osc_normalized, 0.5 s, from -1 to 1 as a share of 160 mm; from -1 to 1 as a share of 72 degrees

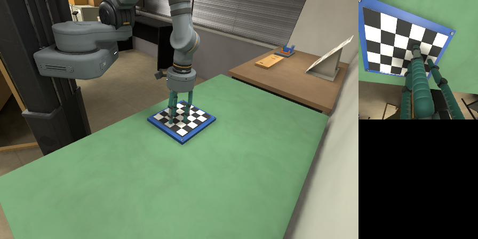R 450 -90 37, 0 0 -100, 35 -94 0, 54. Base. Camera 441 -696 478, 3 80 -60, 99 4 9

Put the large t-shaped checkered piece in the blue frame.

[0.006, 0.003, 0.176, 0.000, 0.000, 0.000, -0.47, 0.000, 0.000, 0.000]
